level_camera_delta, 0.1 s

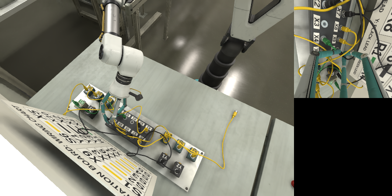R -176 607 202, -39 78 -50, -64 -61 -46, 6, tips 0 -14 198, 2 5 200, -5 7 199. Base. Camera 688, -2 89 46, 100 2 0

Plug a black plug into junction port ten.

R501506499500500500494t500504499i496496498m505494497 B500500500
